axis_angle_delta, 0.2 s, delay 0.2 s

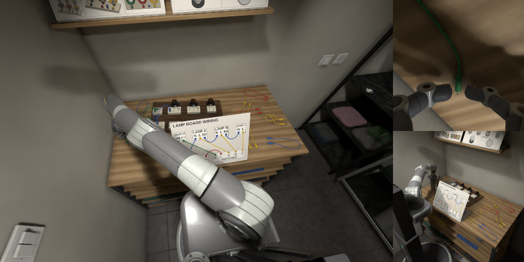R 606 502 24, -17 9 -98, -49 -87 0, 18, tips 0 -22 158, 30 122 159, 0 20 160, -30 122 159. Base. Head -9 55. Camera 11 145 876, 56 -9 -82, -16 -99 0

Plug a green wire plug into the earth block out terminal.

position: 0.1 0.0 -1.9; rotation: 0.78 -0.37 0.51 0.2; gripper: 1.8; thumb: 0.0 0.0 0.0; index: 0.0 0.2 -0.2; middle: 0.0 -0.1 0.0; ring: 0.0 0.3 -0.3
base: 0.0 0.0 0.0
